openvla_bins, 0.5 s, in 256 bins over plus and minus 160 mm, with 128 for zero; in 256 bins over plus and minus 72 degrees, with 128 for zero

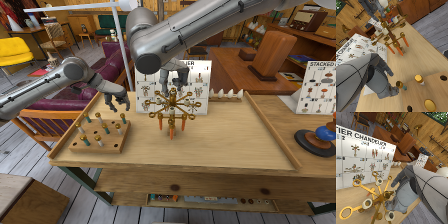R 20 -83 487, 0 74 67, 78 -42 46, 28, tips 14 20 134, 16 81 135, 7 47 80, -11 44 71. L -221 -13 602, 0 74 68, -98 14 -16, 21, tips 14 -25 135, 16 -78 136, 7 -47 80, -11 -44 71. Base. Camera 1334, 0 -74 -68

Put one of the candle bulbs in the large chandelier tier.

128 113 115 128 128 128 69 128 128 128 128 128 128 128 128 128 128 128 128 128 128 128 128 128 128 52 128 128 128 128 128 128 128 128 128 128 128 128 128 128 128
